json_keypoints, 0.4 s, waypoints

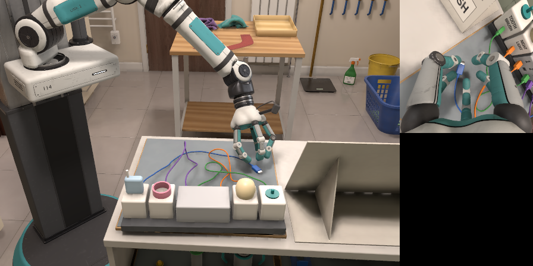R 727 314 912, 59 -25 -76, -59 -78 -20, 45, tips 0 -30 147, 29 -9 147, 18 25 146, -18 24 146, -29 -9 147. Base. Camera 1299 -414 1560, -64 56 -53, 67 75 0
{"arm": {"points": [655.9, 344.8, 1003.4, 746.0, 339.6, 918.0, 707.9, 289.1, 905.3], "thumb": [0.0, -30.3, 146.7], "index": [28.9, -9.3, 146.6], "middle": [17.9, 24.5, 146.5], "ring": [-17.7, 24.5, 146.4], "little": [-28.6, -9.3, 146.7]}, "base": [0.0, 0.0, 0.000]}

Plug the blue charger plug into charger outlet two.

{"arm": {"points": [656.0, 329.8, 993.9, 743.8, 339.7, 907.9, 719.8, 289.5, 896.4], "thumb": [0.0, -25.8, 145.0], "index": [22.5, -7.3, 144.5], "middle": [14.7, 19.7, 144.4], "ring": [-14.3, 19.7, 144.4], "little": [-22.1, -7.2, 144.6]}}
